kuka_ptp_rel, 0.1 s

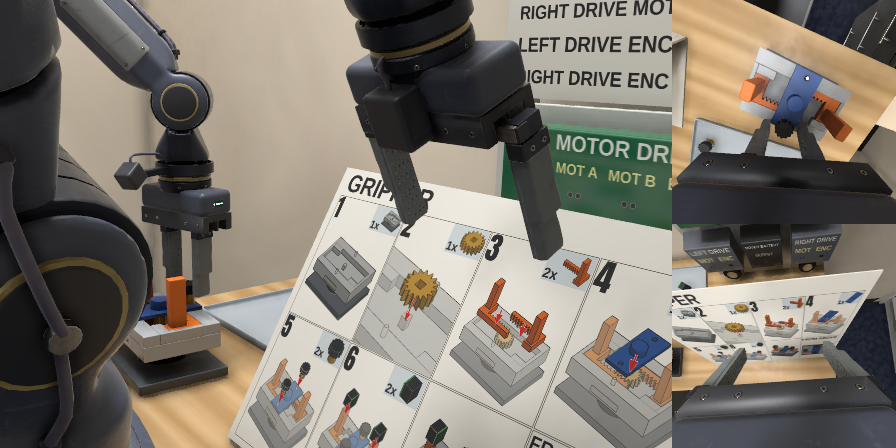R joints -4 -14 3 130 -30 44 22, 352 -240 272, 42 0 -91, -1 -100 0, 110. L joints 21 26 22 121 -44 44 -132, 376 235 102, -1 -1 -100, -25 97 0, 38. Torso joints 532. Base. Camera -29 -571 379, 61 76 -22, 79 -62 1

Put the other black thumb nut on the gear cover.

L: PTP_REL {A1 -0.17, A2 -0.30, A3 0.25, A4 -0.03, A5 0.37, A6 0.38, A7 -0.02}
